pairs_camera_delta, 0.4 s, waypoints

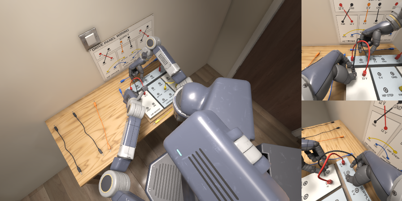R -82 -123 1039, 9 87 49, -97 -4 24, 14, tips 15 26 124, 15 67 125, 6 43 74, -10 40 66, -22 39 59. L -75 -34 993, 36 -5 93, 81 52 -29, 2, tips 15 -35 124, 16 -57 126, 6 -45 64, -11 -43 56, -22 -41 51. Base. Camera 957, -3 -45 -89

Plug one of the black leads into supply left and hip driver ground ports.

R: position x=+5 y=-18 z=+8 rotation rx=+5.8 ry=+26.3 rz=+2.7 thumb thumb_x=+0 thumb_y=+0 thumb_z=+0 index index_x=-1 index_y=+0 index_z=+0 middle middle_x=+0 middle_y=+0 middle_z=+0 ring ring_x=+0 ring_y=+0 ring_z=+0 little little_x=+0 little_y=+0 little_z=+0 | L: position x=+0 y=+0 z=+0 grip=-1 thumb thumb_x=+1 thumb_y=-8 thumb_z=-2 index index_x=+1 index_y=+9 index_z=-3 middle middle_x=+0 middle_y=+0 middle_z=+0 ring ring_x=+0 ring_y=+0 ring_z=+0 little little_x=+1 little_y=+0 little_z=+0 | base forward=+0 left=+0 turn_left=+0.0
